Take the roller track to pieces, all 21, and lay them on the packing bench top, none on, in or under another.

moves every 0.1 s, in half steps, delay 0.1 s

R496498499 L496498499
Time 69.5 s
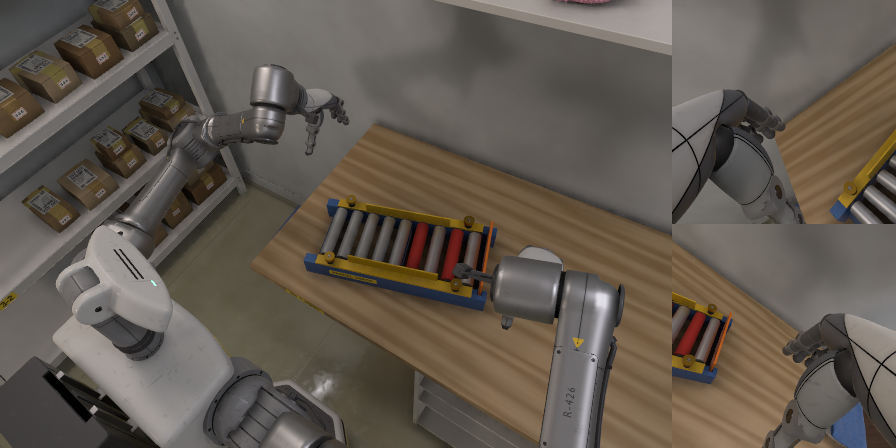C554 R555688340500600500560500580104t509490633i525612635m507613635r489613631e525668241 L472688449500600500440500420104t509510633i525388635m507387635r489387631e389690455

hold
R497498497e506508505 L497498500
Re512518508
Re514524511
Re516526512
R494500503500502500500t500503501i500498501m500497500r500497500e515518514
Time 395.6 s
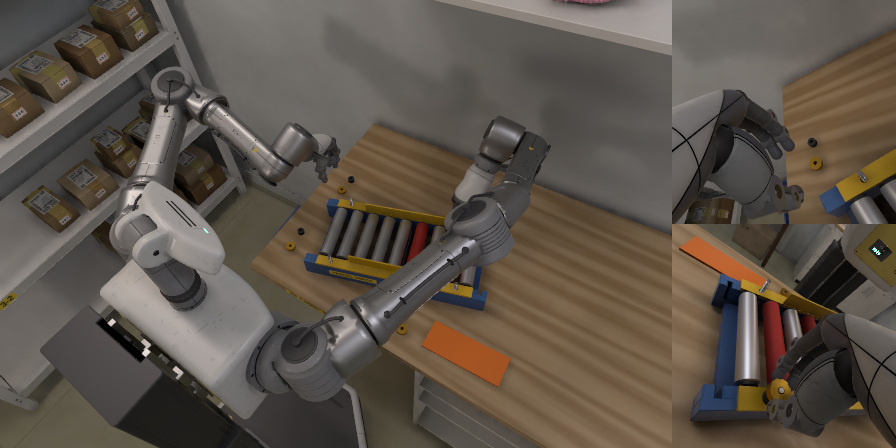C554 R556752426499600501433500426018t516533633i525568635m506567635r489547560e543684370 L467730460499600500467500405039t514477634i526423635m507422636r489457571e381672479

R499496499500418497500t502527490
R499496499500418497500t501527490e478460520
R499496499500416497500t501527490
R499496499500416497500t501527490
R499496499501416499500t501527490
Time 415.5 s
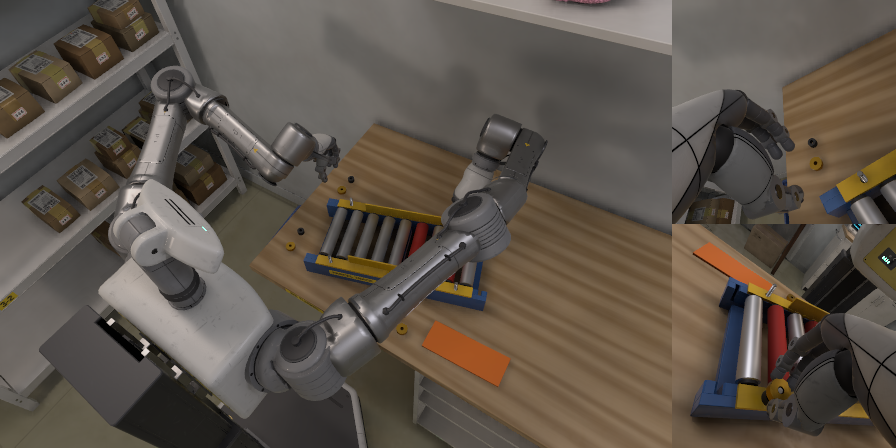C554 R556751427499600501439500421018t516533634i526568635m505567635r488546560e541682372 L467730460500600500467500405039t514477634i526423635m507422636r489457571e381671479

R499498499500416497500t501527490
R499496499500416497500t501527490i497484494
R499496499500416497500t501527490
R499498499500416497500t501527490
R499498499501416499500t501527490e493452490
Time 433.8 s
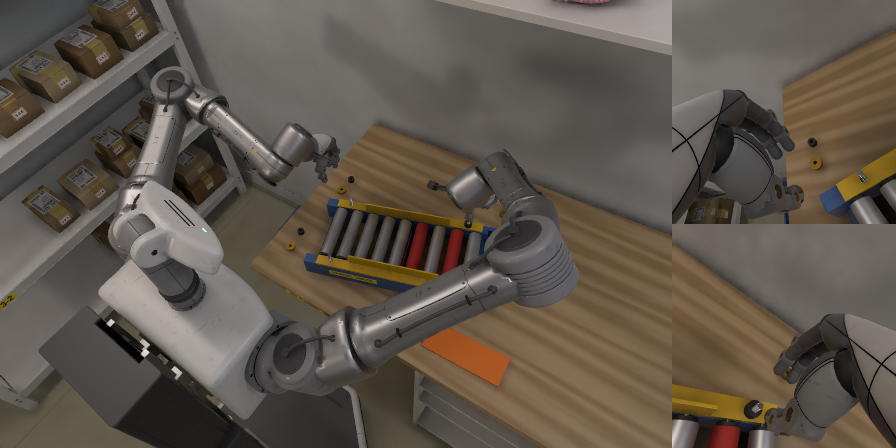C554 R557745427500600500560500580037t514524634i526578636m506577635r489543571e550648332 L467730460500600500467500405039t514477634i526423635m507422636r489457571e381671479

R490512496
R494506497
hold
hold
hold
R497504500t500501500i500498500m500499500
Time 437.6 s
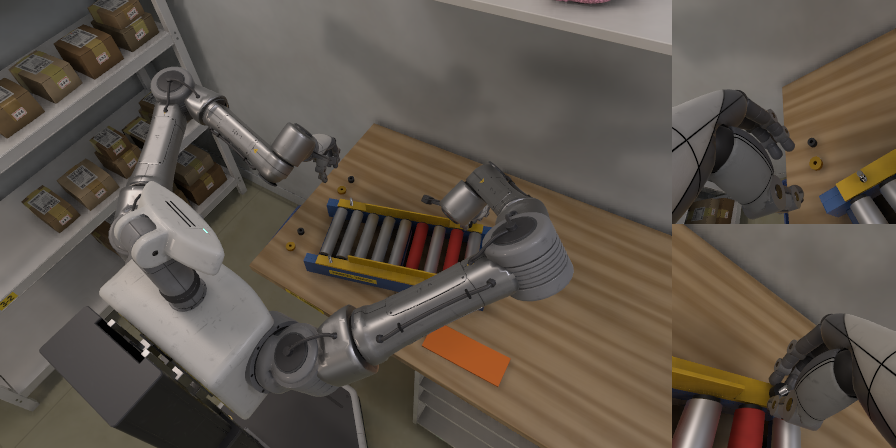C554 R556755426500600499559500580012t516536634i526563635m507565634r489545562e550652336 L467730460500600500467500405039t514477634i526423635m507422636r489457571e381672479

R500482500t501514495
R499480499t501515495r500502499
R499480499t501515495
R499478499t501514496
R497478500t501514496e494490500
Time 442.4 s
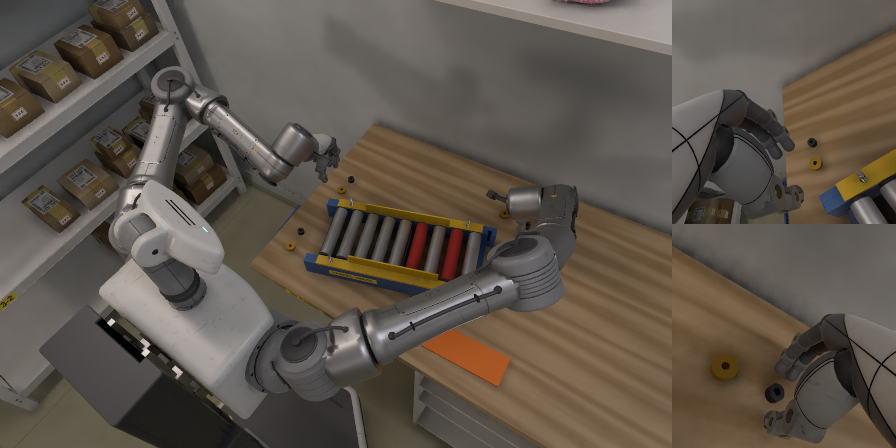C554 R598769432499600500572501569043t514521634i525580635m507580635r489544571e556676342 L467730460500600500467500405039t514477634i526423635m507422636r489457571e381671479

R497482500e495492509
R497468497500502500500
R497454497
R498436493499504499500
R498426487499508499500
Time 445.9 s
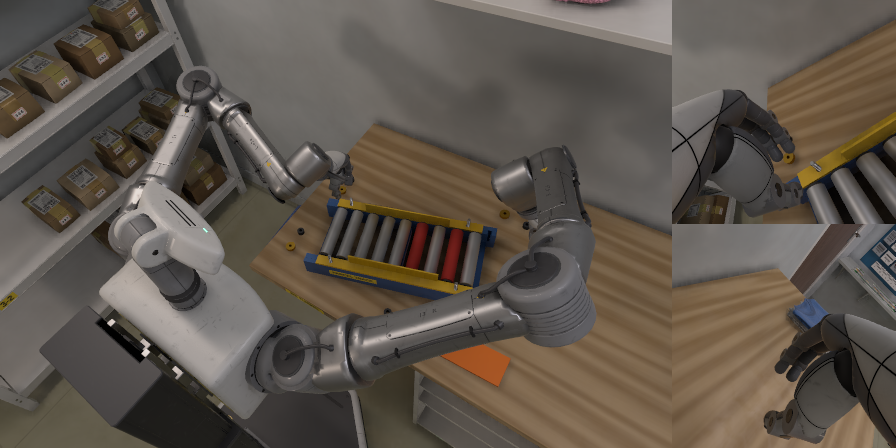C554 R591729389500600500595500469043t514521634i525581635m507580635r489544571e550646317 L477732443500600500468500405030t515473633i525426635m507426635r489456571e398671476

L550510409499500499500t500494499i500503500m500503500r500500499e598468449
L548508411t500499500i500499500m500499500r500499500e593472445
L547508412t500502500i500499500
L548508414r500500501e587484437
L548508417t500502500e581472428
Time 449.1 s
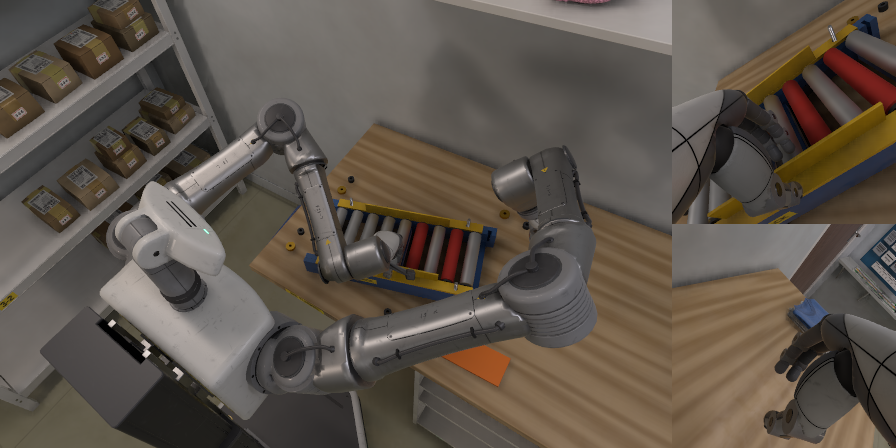C554 R591729389500600500595500469043t514521634i525581635m507580635r489544571e550646317 L504753396500600500468500405032t515474634i526426635m506425635r489457571e449671440

hold
hold
Lt500498500i500503500m500503500
Lt501496500i500504500m500504500
Li500504500m500504500
Lt500497500i500504500m500504500
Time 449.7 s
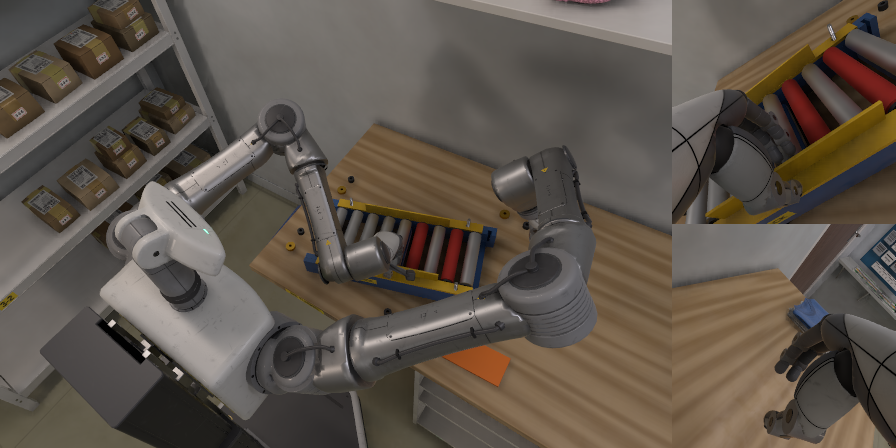C554 R591729389500600500595500469043t514521634i525581635m507580635r489544571e550646317 L504753396500600500468500405026t515471634i526429635m506428635r489457571e449671440

Lt500497500i500504500m500504500
Li500504500m500504500
Lt500497500i500505500m500504500
Lt500497500i500505500m500504500
Lt500497500i500505500m500504500
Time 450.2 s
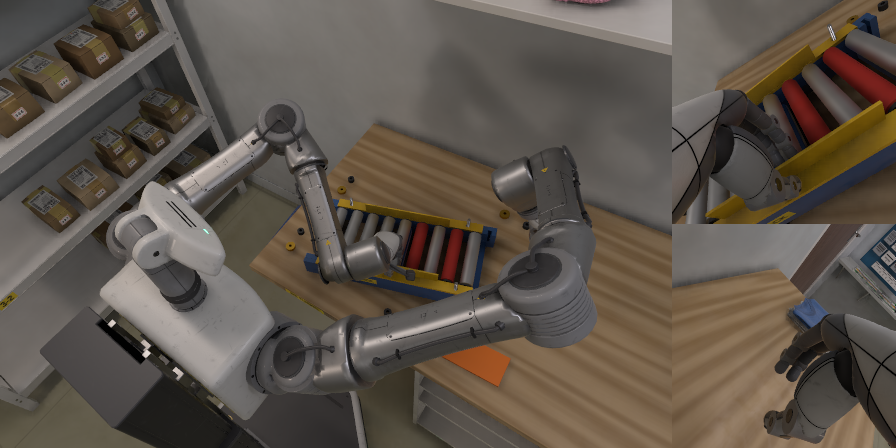C554 R591729389500600500595500469043t514521634i525581635m507580635r489544571e550646317 L504753396500600500468500405016t516467634i526436635m506435635r489457571e449671440

Lt500497500i500505500m500505500
Lt500497500i500505500m500505500
Lt500497500i500505500m500505500
Lt500497501i500505500m500505500
Lt501497501i500500499
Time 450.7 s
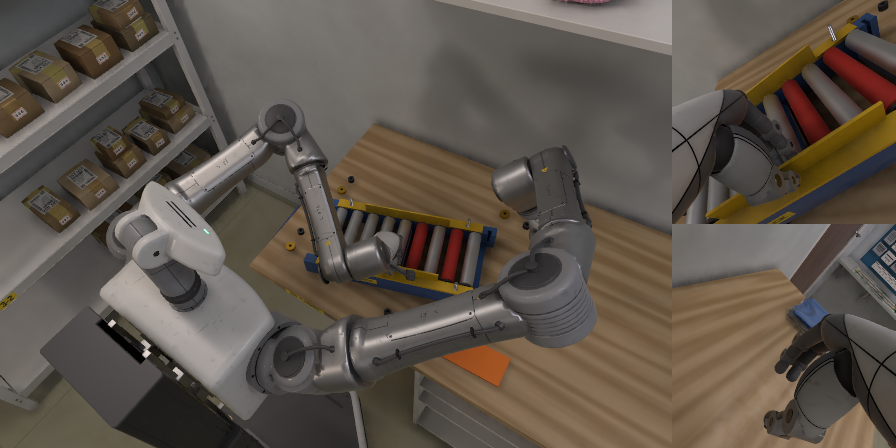C554 R591729389500600500595500469043t514521634i525581635m507580635r489544571e550646317 L504753396500600500468500405003t516462634i526442636m506442636r489457571e449671440

Lt501495500m500499499
Li499499499m500499499
Lt501487496i498509498m500508497r500500499
Lt502476490i496516495m499515493r500500497
Lt504467483i495520491m498519489r500500497
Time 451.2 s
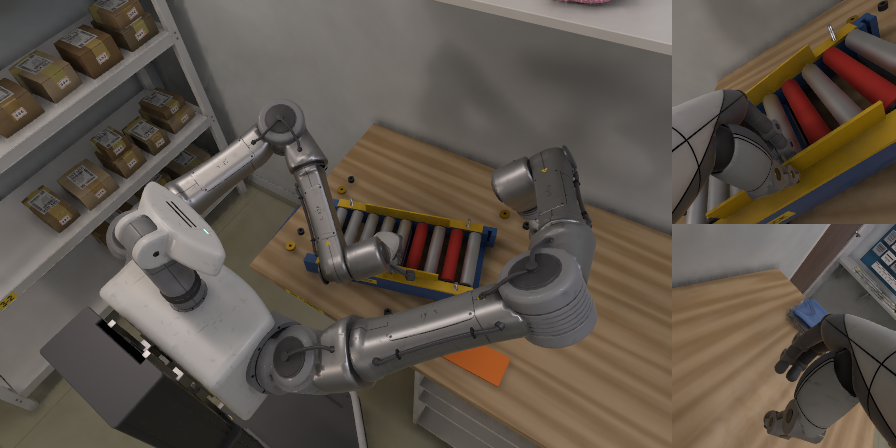C554 R591729388500600500595500469043t514521634i525581635m507580635r489544571e550646317 L504753396500600500468500405000t517458635i526443636m507443636r489456571e449671440

Lt504467483i495519491m498517490r500500497
Lt504466483m498517490r500500497
L497496497t504467484i495518492r500500497
L499494499t504467483r500500497
L499490499t504467483r500499497
L499484499t504467483i498519491r500499497
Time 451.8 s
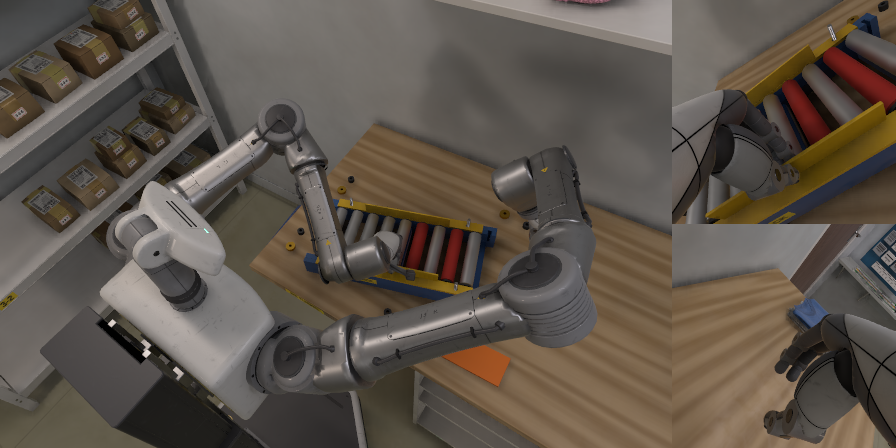C554 R591729389500600500595500469043t514521634i525581635m507580635r489544571e550646317 L504753396500600500468500405000t517458634i523444636m507444635r489456565e449671440

L497480497t503467483r500499497
L499478499t503467483i498519491r500499498
L499478499t503467483
L499480499t503467484i497518492r500498499
L499480499t503466483i495517492
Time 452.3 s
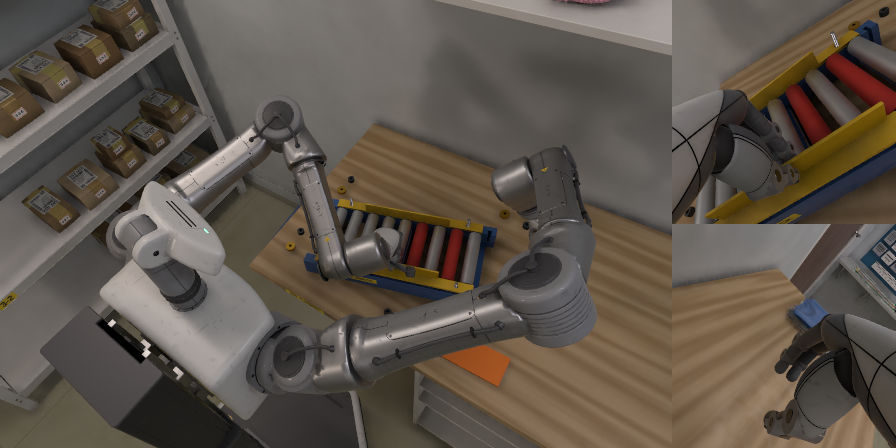C554 R591729389500600500595500469043t514521634i525581635m507580635r489544571e550646317 L504748396500600500468500405000t517458634i526445636m507444635r489454561e448668440

L499480499t503466484
L497480500t503467484i497518492
L497480500t503466484
L499480499t503466483i496517492
L500484497t503466483i494516493
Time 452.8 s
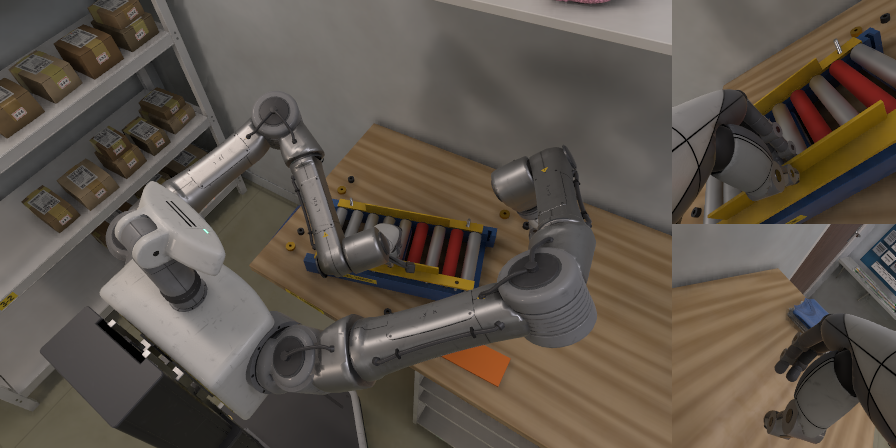C554 R591729389500600500595500469043t514521634i525581635m507580635r489544571e550646317 L504744396500600500468500405000t517459634i526445636m507444635r489453560e447666441

Lt503466483i497518492
L500494500t503465483i502518492m498515492
Lt503465483m498516491
Lt504465483i494518491
Lt504464482i492518491m498515491
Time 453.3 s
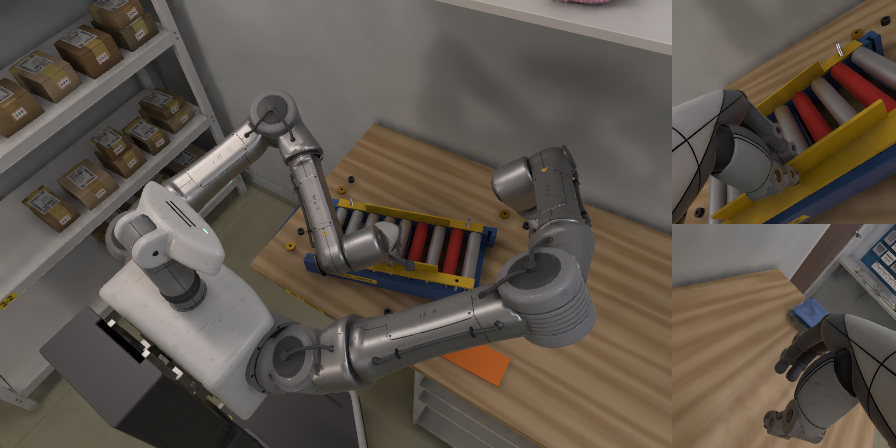C554 R591729389500600500595500469043t514521634i525581635m507580635r489544571e550646317 L504743396500600500468500405000t517460634i528446635m507445635r489453560e447666441

L501494499t505464482
L501490499t505464482i493519490
L499486499t505464482i494520490
L498484496t505464482
L500482497t506464482
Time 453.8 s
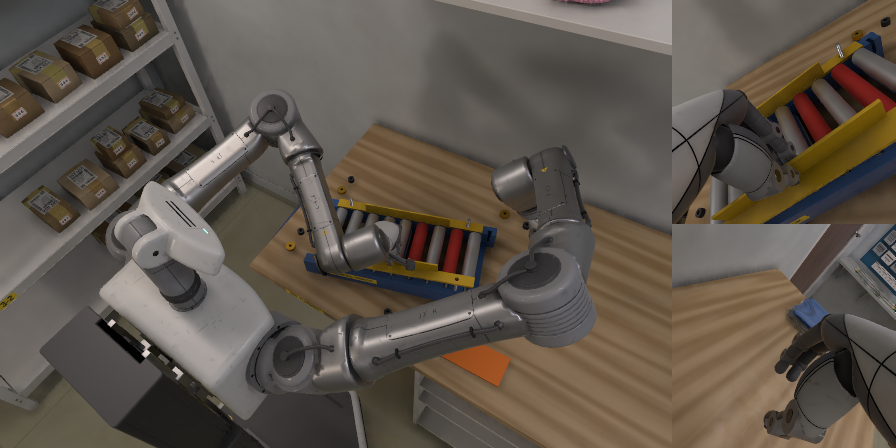C554 R591729389500600500595500469043t514521634i525581635m507580635r489544571e550646317 L504742396500600500468500405000t517459634i525446635m506445635r489453560e447665441

L500480497t506464482
L500478500t506464482
L500476500t506464482
L500480500e497484497
L497486500t507464482i495522488m500514492
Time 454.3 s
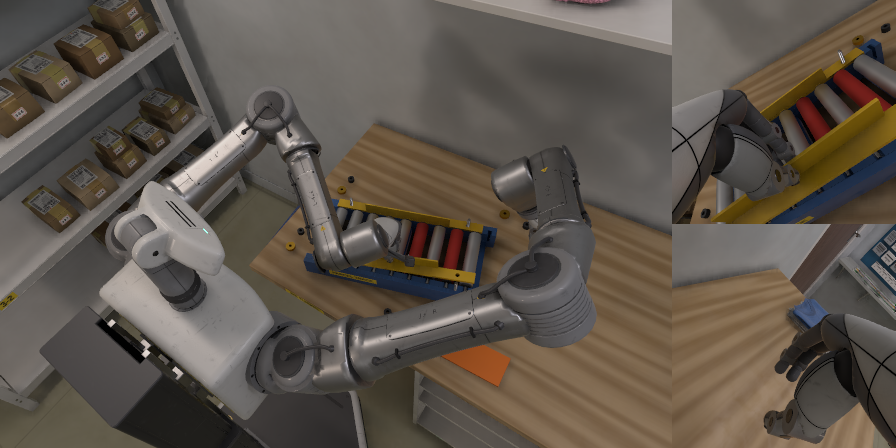C554 R592729388500600500595500469043t514521634i525581635m507580635r489544571e550646317 L504738396500600500468500405000t517459634i525445636m505446635r489453560e446662440

L494488500
hold
hold
hold
hold
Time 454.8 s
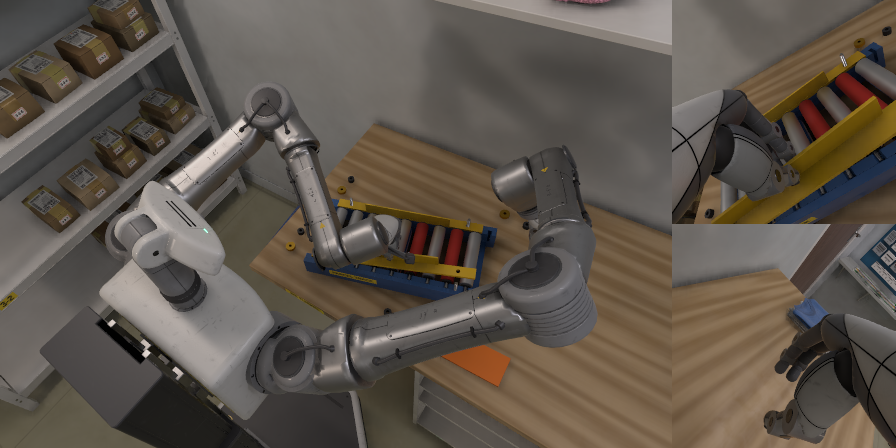C554 R591729389500600500595500469043t514521634i525581635m507580635r489544571e550645317 L504736396500600500468500405000t517459634i525445635m505445635r489453560e445661440

L502494504500502503500
L505492513500502506500
L509490525499504510500
L515488539498506511500
L517490557497508509500
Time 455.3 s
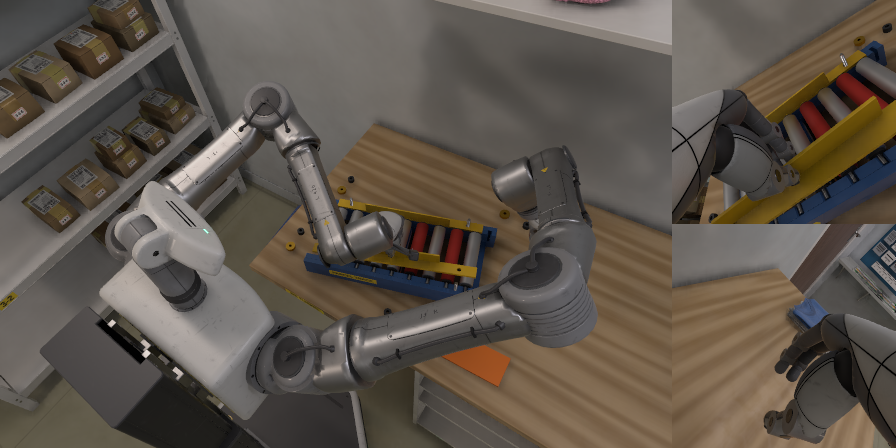C554 R591729389500600500595500469043t514521634i525581635m507580635r489544571e550645317 L505736399495600500467498406000t517459634i525445635m505445635r489453560e445660441

L519494573499510504500
L519496584499510501500
L521498591500510500500
L521498594501510499500e467510535
L523498593501510499500t509464482i495523488m500513493
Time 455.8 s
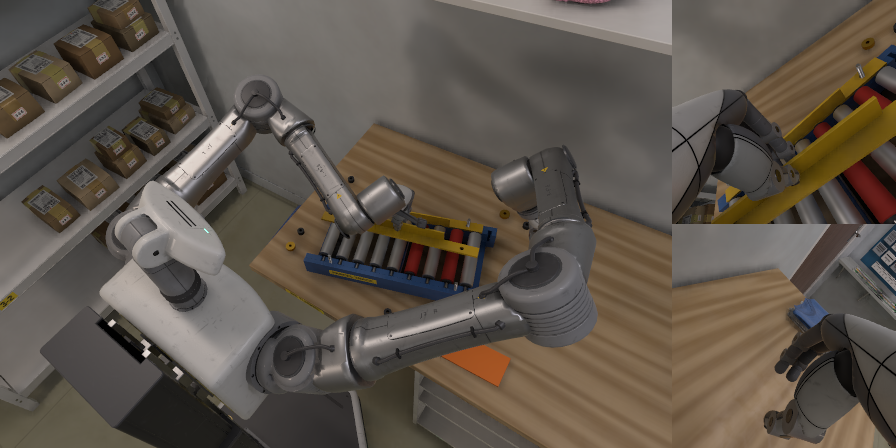C554 R591729389500600500595500469043t514521634i525581635m507580635r489544571e550645317 L511735418490599499459495409000t517459634i525445635m505445635r489453560e437662450

L523498593501510499500t509464482
L522498590500510497500t509464482m499511495
L521496589500508497500t510464482i495522489m497508496e479514522
L524498586501508499500t510464482
L525496587501510499500t510464481m497510495
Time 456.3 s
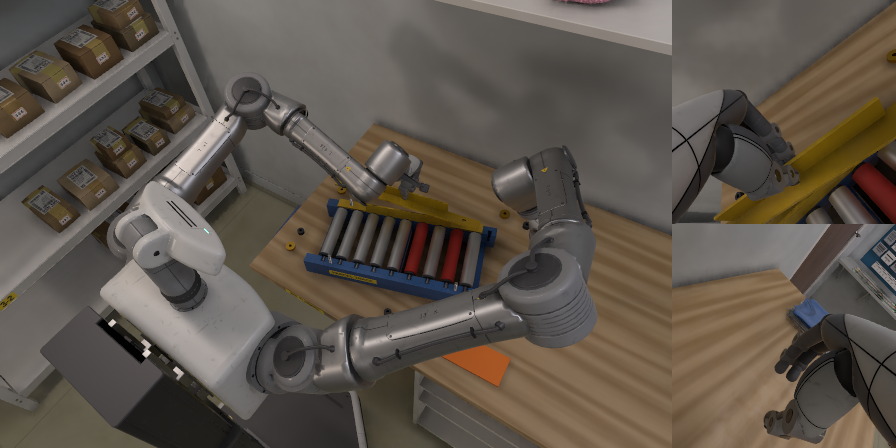C554 R591729389500600500595500469043t514521634i525581635m507580635r489544571e550646317 L518735443490599500451495413000t517459634i525445635m509445636r489453560e430665458

L524498588500510497500t511464482i494522488m497512494e490518513
L521500589500510497500t511464482
L521500589500510497500t511464482m498513493
L522498587503510497500t512464482m499515492
L522498587503508497500t512464482m498514493e508522500
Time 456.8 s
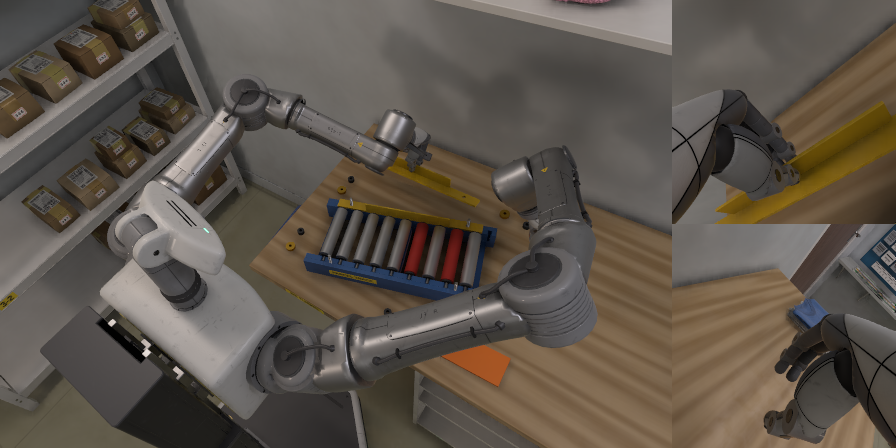C554 R591729389500600500595500469043t514521634i525581635m507580635r489544571e550646317 L525736466490599500444494418000t517459634i525446635m507444636r489453560e427670461

L521502583501508499500t512464481i494522488m498513493
L518508574500508497500t512464481m500515491
L516524556500506497500t512464482m499514492
L515536539t512464482
L513550524t512464481m501516490
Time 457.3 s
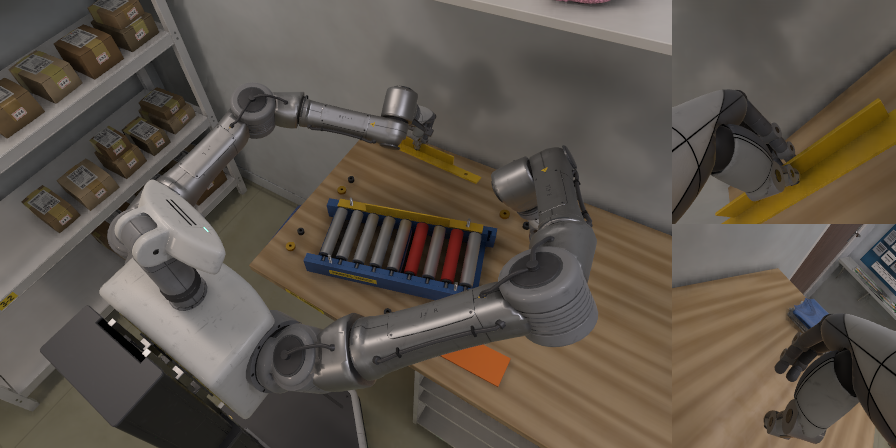C554 R591729389500600500595500469043t514521634i525581635m507580635r489544571e550645317 L531739487490599501438494422000t517459634i525445635m504445636r489453560e430676461

L513558515t512464481m501517489
L513562512t512464481m500516490e528548479
L512560511t513464481m499513493
L506552508t513464481m498511494
L502540504t513464481m497510495
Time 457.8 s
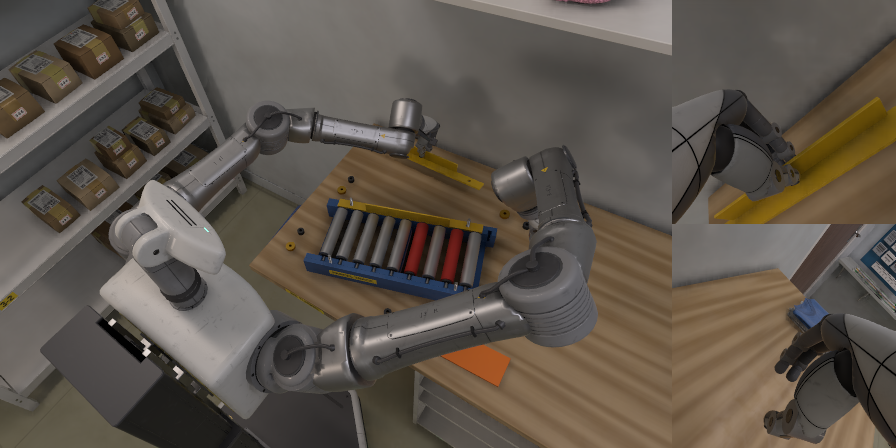C554 R591729389500600500595500469043t514521634i525581635m507580635r489544571e550645317 L535755492490600501438494422000t517459634i525446635m509445635r489453560e435688457

L499530501t514464481
L499522499t514464481m497513493
L497516497t514464481
L496508496501502499500t514464481m499515491
Lt514464481m501517489
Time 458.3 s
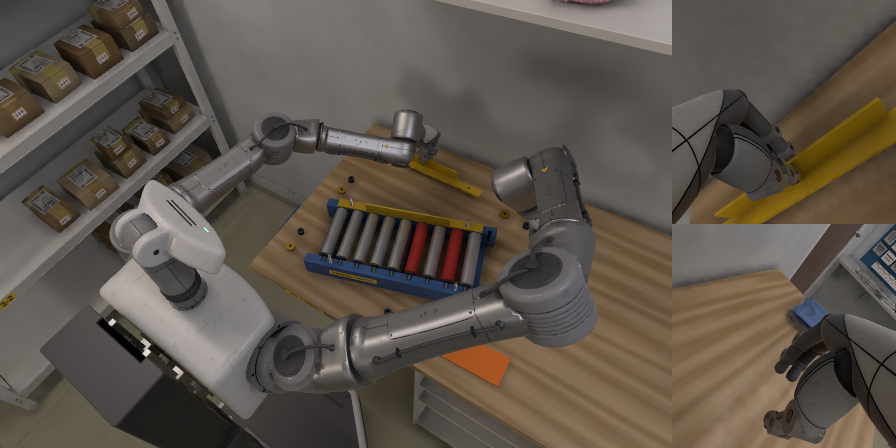C554 R591729389500600500595500469043t514521634i525581635m507580635r489544571e550645317 L536763493490600501438495422000t517459634i525445635m504444636r489453560e437694456

L496496499t514464481m502518489
Lt514464481m501517490
Lt514464481m499515492
Lt514464481m499514492
Lt514464481m498513493
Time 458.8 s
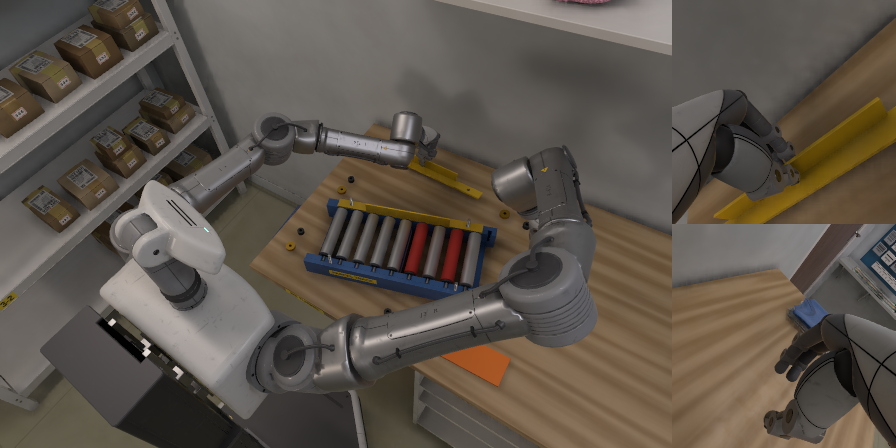C554 R591729389500600500595500469043t514521634i525581635m507580635r489544571e550645317 L536764493491600502437496422000t517459634i525445635m508444635r489453560e437694456

Lt514464481m497511494
L494494497t514464481m497512493
Lt514464481m497513493
Lt514464481m498514492
Lt514464481m500517490
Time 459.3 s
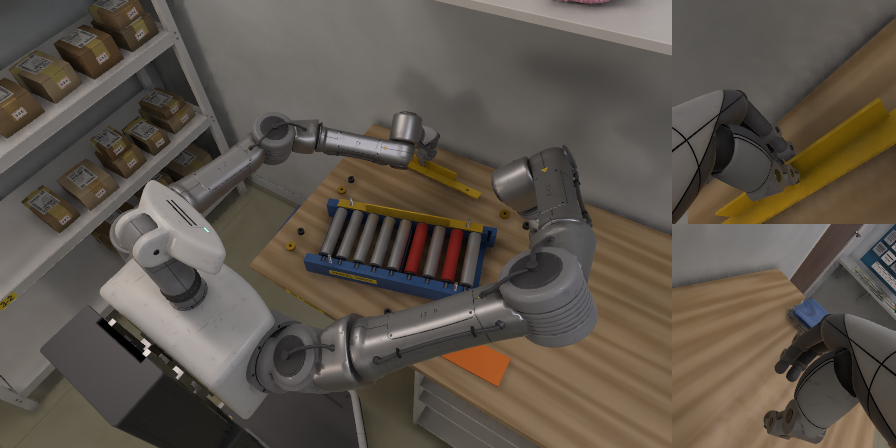C554 R591729389500600500595500469043t514521634i525581635m507580635r489544571e550645317 L536764493491600502437496422000t517459634i525445635m505444636r489453560e436694457

Lt514464481m502519488
L496498499t514464481m501517489
Lt514464481m499515491
L496502499t514464481m499514492
L496504499t514464481m498512493
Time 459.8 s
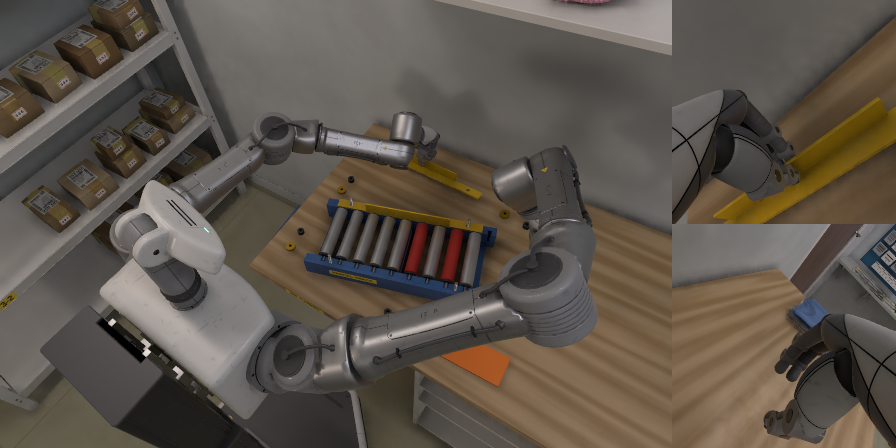C554 R591729389500600500595500469043t514521634i525581635m507580635r489544571e550645317 L536764493491600502437496422000t517459634i525445635m508445635r489453560e436694457

L496504499t514464481m499514492
L497502497t514464481m500515491
Lt514464481m499515491
Lt514464481m502518489
Lt514464481m501517490
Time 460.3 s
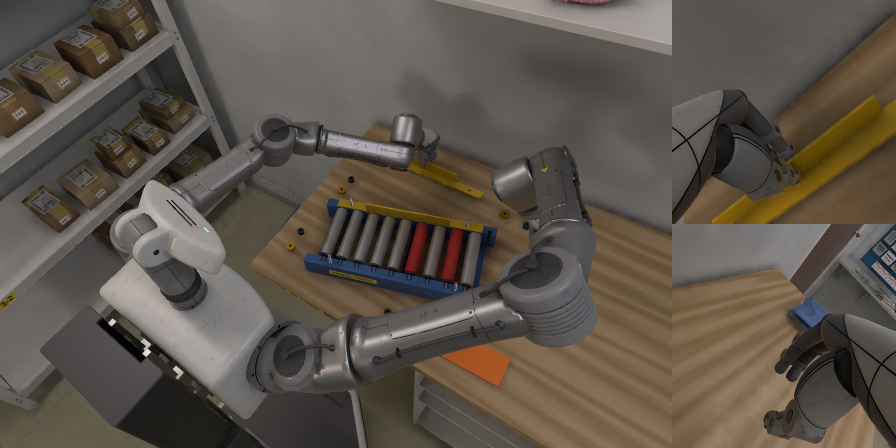C554 R591729389500600500595500469043t514521634i525581635m507580635r489544571e550645317 L536766493491600502437496422000t517459634i525445635m504445635r489453560e437695456

Lt514464481m500516491
Lt514464481m499514492
L496498499t508481493i497512495m499508496
Lt500499500i500499500m497501500
Lt500501500m497500500
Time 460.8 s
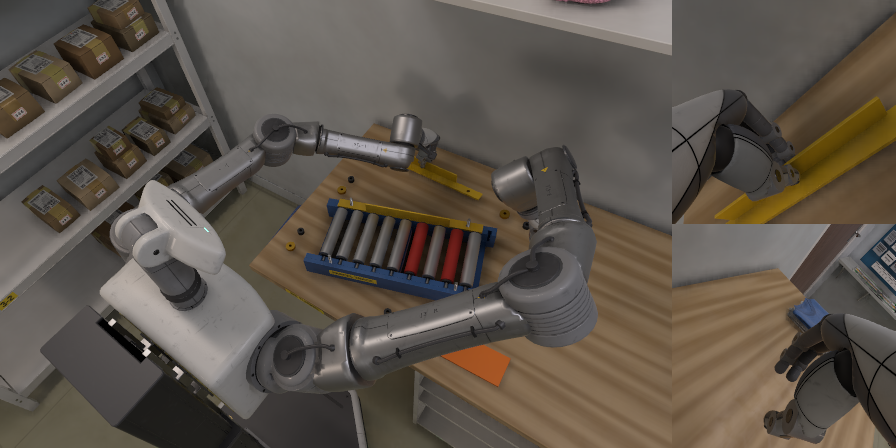C554 R591729389500600500595500469043t514521634i525581635m507580635r489544571e550645317 L536766493491600502437496422000t517459634i525445636m509444635r489453560e437696456

Lm498499500
Lt500499499i500500499m499499499
Lt500500499i500499499m500499499
Lt499504499i500495499m500495499
Lt499507500i500489500m500491500r500502505
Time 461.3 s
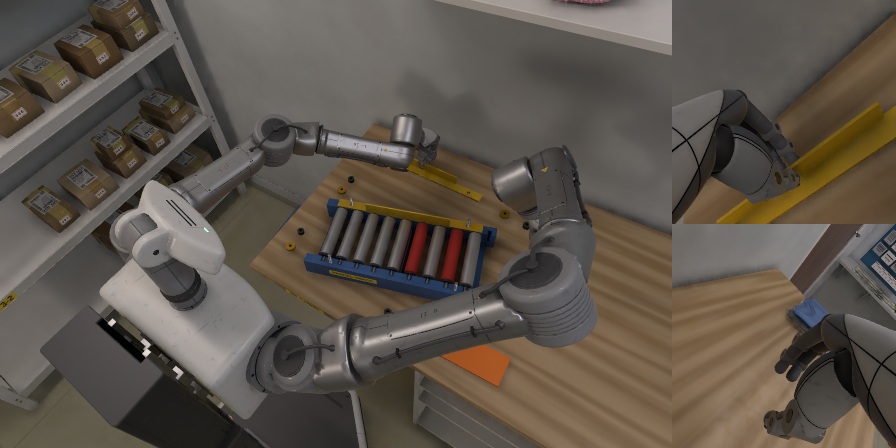C554 R591729389500600500595500469043t514521634i525581635m507580635r489544571e550645317 L536766493491600502437496422003t517462634i525443635m506443635r489453560e437695456

Lt499509500i500488500m500489500
Lt499509500i500489500m501489500r500501506
Li500492500m501491500r500501506
hold
Lr500501503
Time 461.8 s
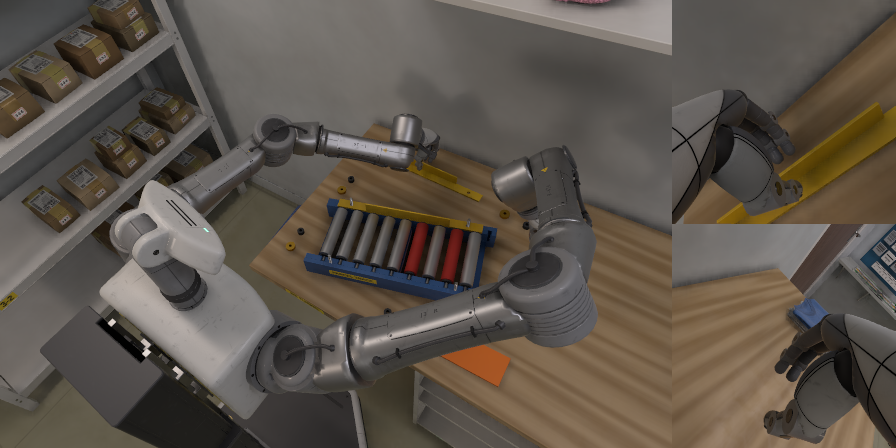C554 R591729389500600500595500469043t514521634i525581635m507580635r489544571e550645317 L536766493491600502437496422030t515473634i525427635m507427635r489455568e437695456

hold
hold
Lr500500501
Lt500499500
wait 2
L496490499
L494482500
L496468499
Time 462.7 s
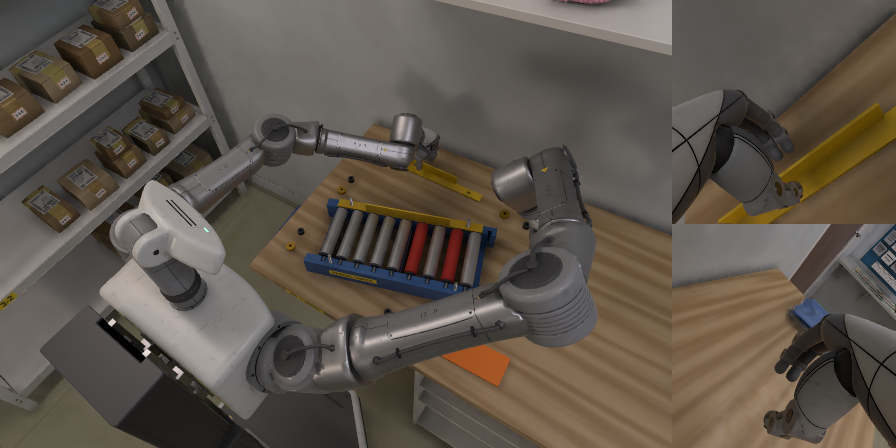C554 R591729389500600500595500469043t514521634i525581635m507580635r489544571e550645317 L536765493491600502437496422032t515473634i525425635m507425635r489456572e436695456

Re500504506 L494456497e506474497
L493442493
L488430489
L482422478500498500500
L478422465500496500500
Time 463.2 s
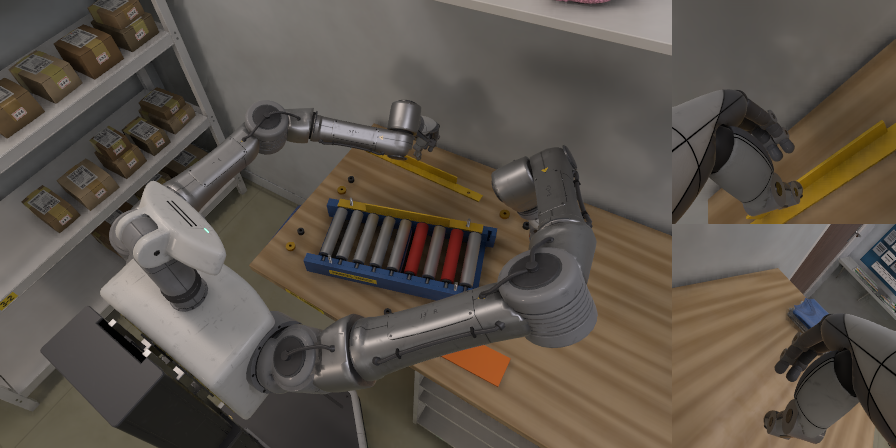C554 R591729389500600500595500469043t514521634i525581635m507580635r489544571e550645317 L534749490491600502437496422032t515473634i525425635m507425635r489456572e433684460

L473440444499492499500e480450509
L471462423499486499500
L469480408500482497500
L469490399498480496500
L470496398498480496500e507484493
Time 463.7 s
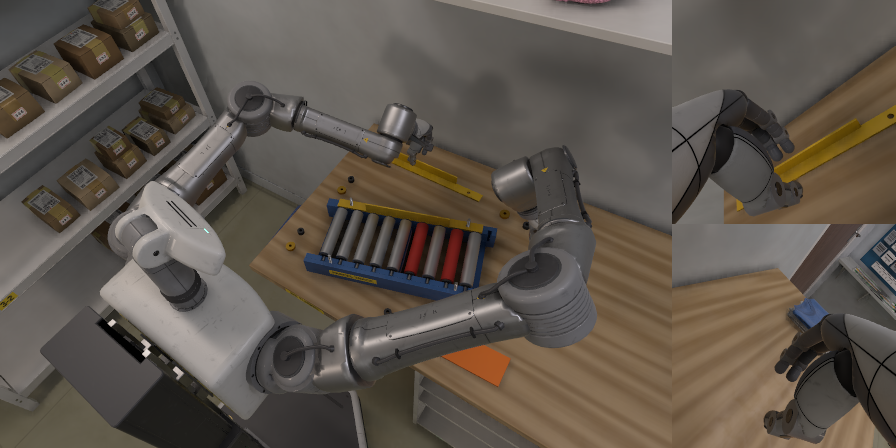C554 R591729388500600500595500469043t514521634i525581635m507580635r489544571e550646317 L528740473494600502446499416032t515473634i525425635m507425635r489456572e428674462

L471498396497480497500
L471498396497480497500
L470498398498480496500e522490480
L472500407500482497500
L472506419499484499500
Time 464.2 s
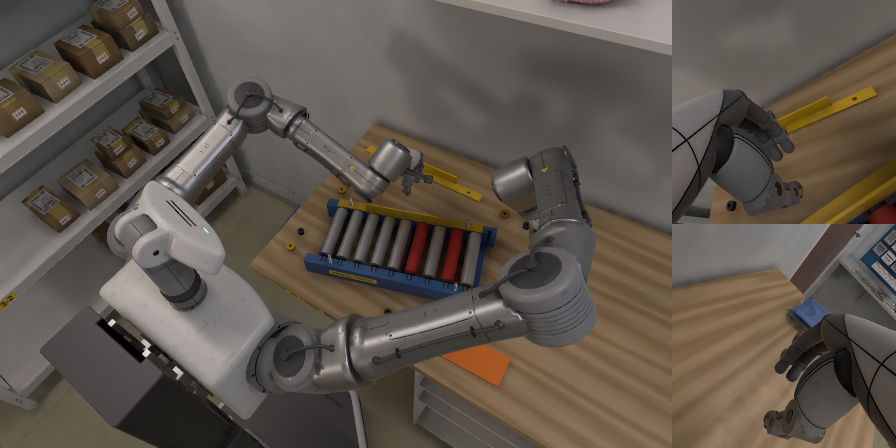C554 R591729388500600500595500469043t514521634i525581635m507580635r489544571e550646317 L520739445500600501464501407032t515473634i525425635m507425635r489456572e431670458

L480518443499490499500
L488528466500494500500
L492526485499498501500
L496518493
hold
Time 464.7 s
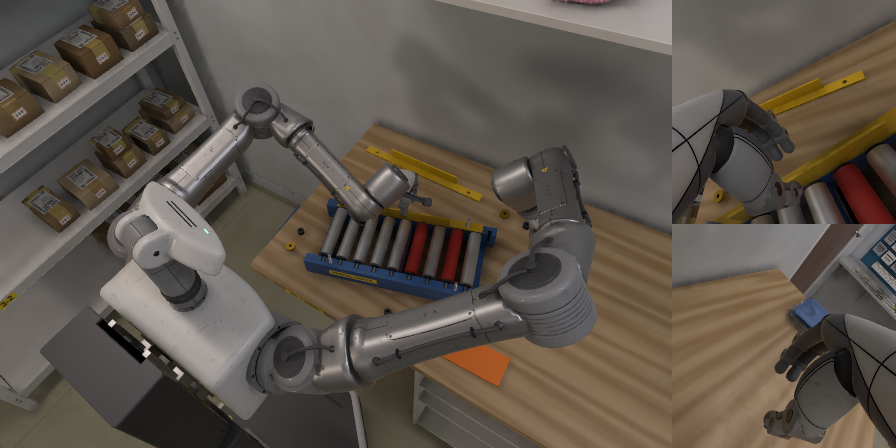C554 R591729389500600500595500469043t514521634i525581635m507580635r489544571e550646317 L517745436500600500468500405032t515473634i525425635m507425635r489456572e434673457

L496500499
hold
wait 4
L500500500
hold
L497498500
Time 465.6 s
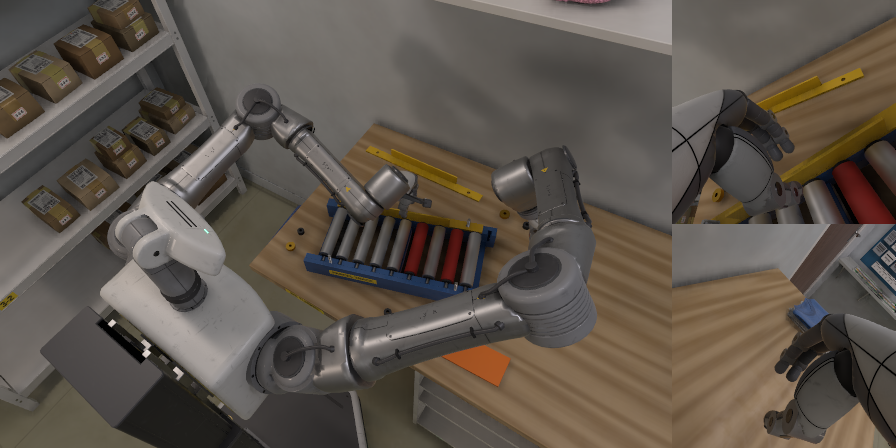C554 R591729389500600500595500469043t514521634i525581635m507580635r489544571e550646317 L517745436500600500468500405032t515473634i525425635m507425635r489456572e434673457

hold
hold
L497502500
L497508500
L497516500
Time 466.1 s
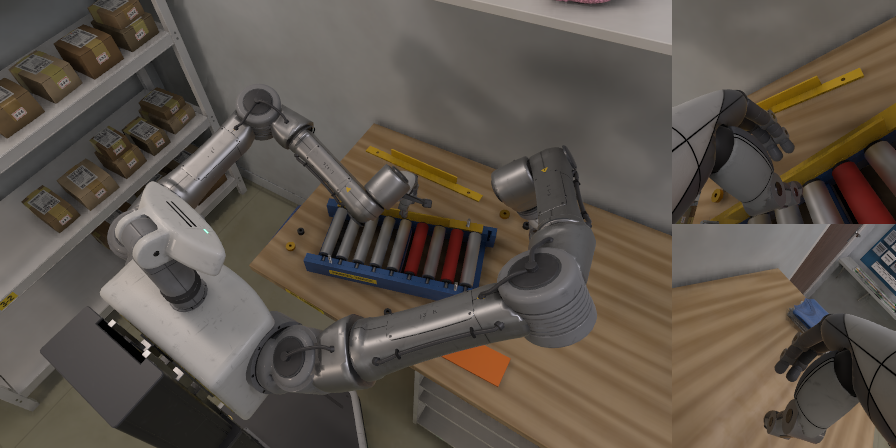C554 R591729389500600500595500469043t514521634i525581635m507580635r489544571e550646317 L517746436500600500468500405032t515473634i525425635m507425635r489456572e434673457

L497522500
L497524500e506512497
L496524502
L497518500
L497510500
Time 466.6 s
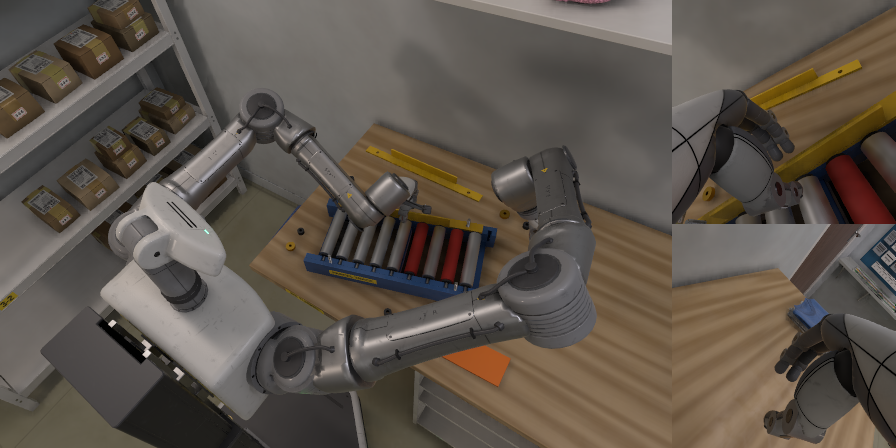C554 R591729389500600500595500469043t514521634i525581635m507580635r489544571e550646317 L517752437500600500468500405032t515473634i525425635m507425635r489456572e435676457

L497504500
hold
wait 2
Lt500498500i501502500m500503500
Lt501496500i501503500m500504500
Lm500504500
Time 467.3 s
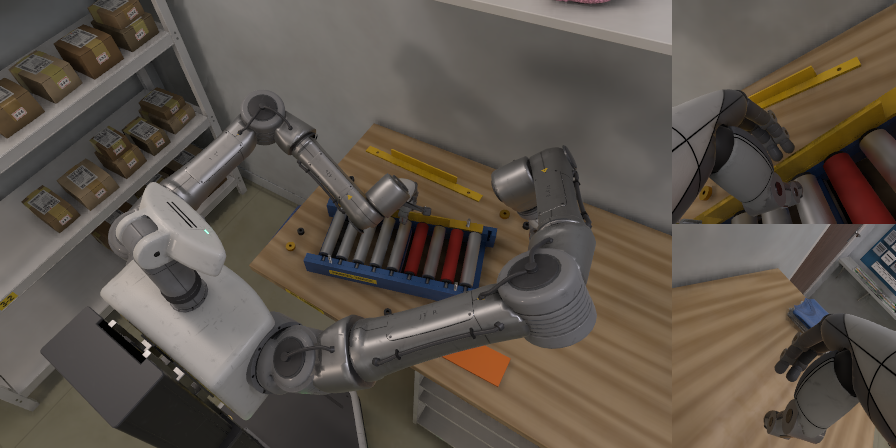C554 R591729389500600500595500469043t514521634i525581635m507580635r489544571e550646317 L517753437500600500468500405030t515472634i526426635m507427635r489456572e435677457

Lt500497500i500503500m500504500
Lt500497500i500503500m500504500
Li500503500m500504500
Lt500497500i500503500m500504500
Lt500497500i500503500m500504500
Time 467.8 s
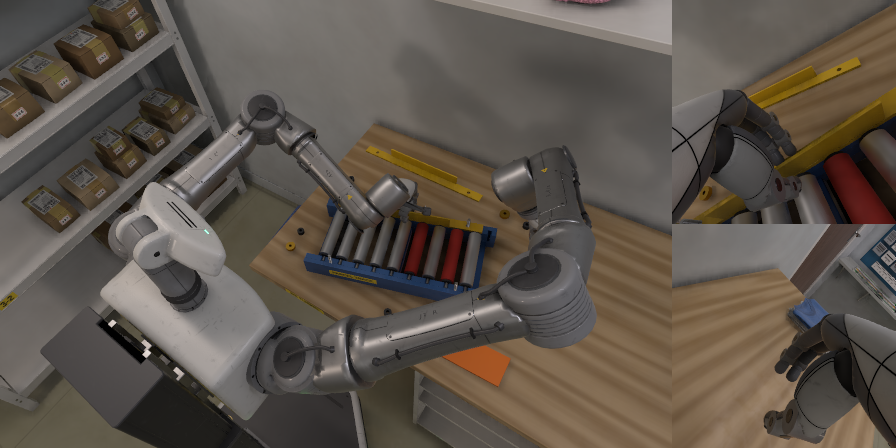C554 R591729389500600500595500469043t514521634i525581635m507580635r489544571e550646317 L517753437500600500468500405020t516467634i526430635m507433635r489456572e435677457

Lt500497500i500504500m500504500
Lt500497500i500504500m500504500
Lt500497500i500504500m500504500
Lt500497500i500504500m500504500
Lt500497500i500504500m500504500
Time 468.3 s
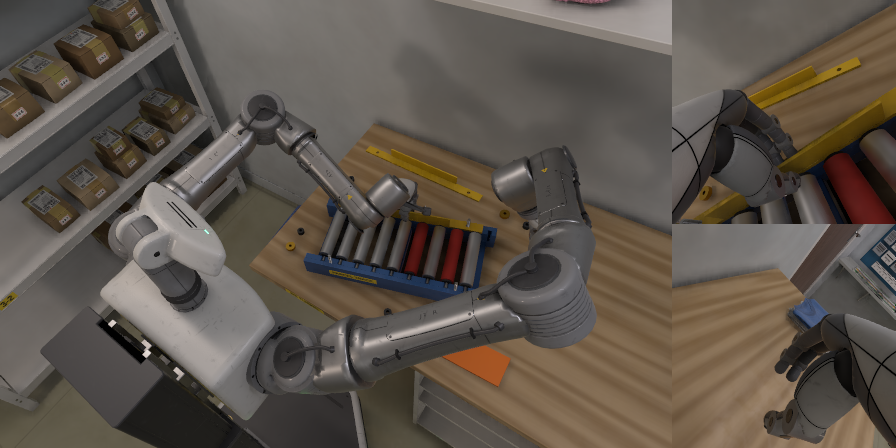C554 R591729389500600500595500469043t514521634i525581635m507580635r489544571e550646317 L517753437500600500468500405008t516462634i526437635m507440635r489456572e435677457

Lt500497500i500504500m500505500
Lt501497500i500504500m500499500
Lt501496500i500504500
Lt500501500m500501499
Lt501485494i498507497m499510496r500500498
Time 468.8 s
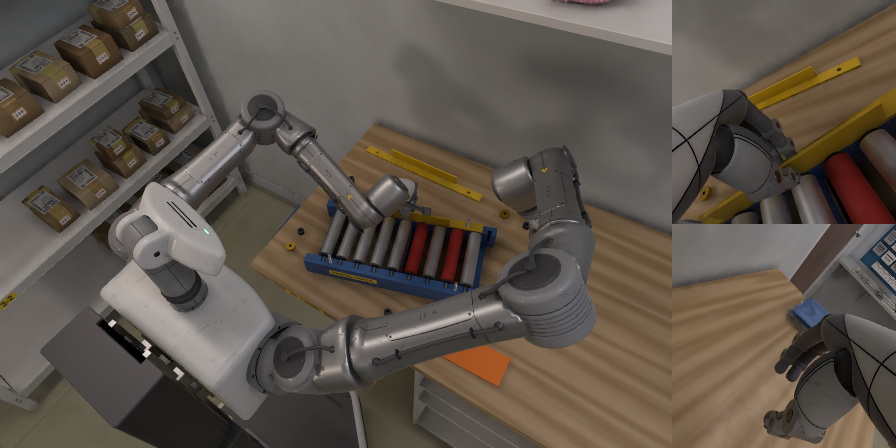C554 R591729389500600500595500469043t514521634i525581635m507580635r489544571e550646317 L517753437500600500468500405002t517460634i526442635m507441635r489456572e435677457

Lt504469486i496514493m498517492r500500497
Lt506459477i495519490m498521488r500500497
Lt505460477m497519488r500500497
L499496499t505460477i496519490m495520488r500500497
L497494500t505461477i498520490r500500497
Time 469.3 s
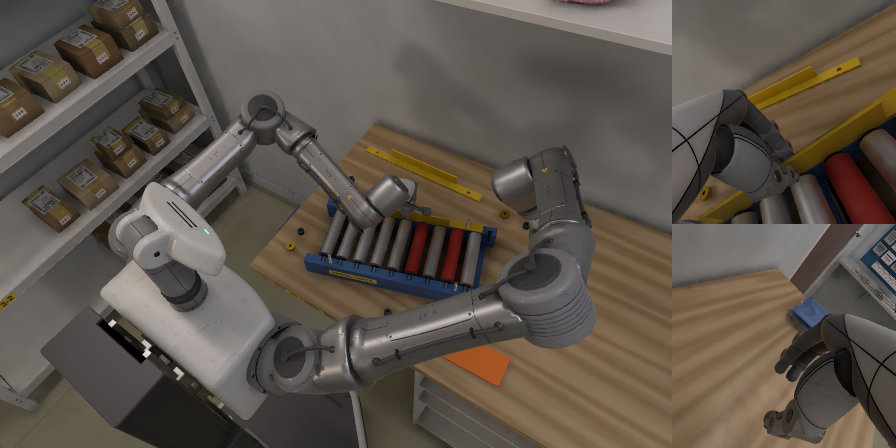C554 R591729389500600500595500469043t514521634i525581635m507580635r489544571e550646317 L517753437500600500468500405000t517457633i522443634m507443635r489456568e435677457

L497488500t505461477m498521487r500500497
L497482500t505461478i496519491r500499497
L496478499t505461478r500499497
L496478499t505461478r500499497
L497478500t504461478i497520490r500499498
